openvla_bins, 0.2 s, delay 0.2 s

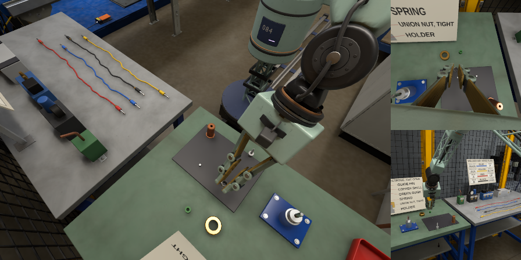R 82 131 478, -39 70 60, -60 -69 41, 16. Camera 588, 0 -53 -85

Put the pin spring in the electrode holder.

163 136 115 127 122 119 18
